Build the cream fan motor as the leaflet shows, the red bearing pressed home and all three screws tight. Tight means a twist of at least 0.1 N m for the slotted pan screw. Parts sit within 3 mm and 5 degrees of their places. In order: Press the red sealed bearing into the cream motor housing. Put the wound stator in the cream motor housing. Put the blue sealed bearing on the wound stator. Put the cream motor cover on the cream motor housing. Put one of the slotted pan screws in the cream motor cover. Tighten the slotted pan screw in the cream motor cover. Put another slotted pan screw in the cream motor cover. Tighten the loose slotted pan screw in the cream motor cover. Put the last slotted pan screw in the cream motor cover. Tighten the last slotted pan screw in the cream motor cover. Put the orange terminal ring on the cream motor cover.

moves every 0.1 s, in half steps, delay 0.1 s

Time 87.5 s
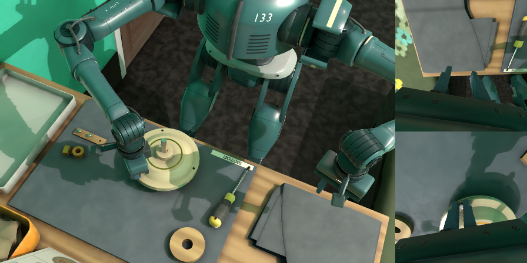C556 R470761388500600500468500595010e431700451 L589730360500600501423500564040e651685400

hold
R499508497
hold
R500500500500500500500
hold
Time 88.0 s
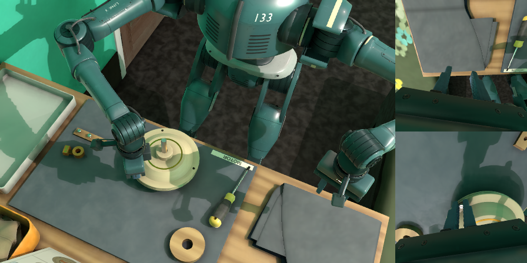C556 R470761388500600500479500598010e431700451 L589730360500600501423500564040e651685400

hold
hold
R500502500500500500514
R500502500500500500504
hold
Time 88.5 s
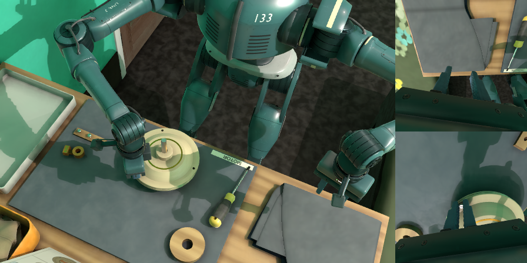C556 R470761388500600500478500598012e431700452 L589731359500600501423500564040e651685400

R500502500
R501502498500486500500
R500506496500442500500
R501508494500402500500
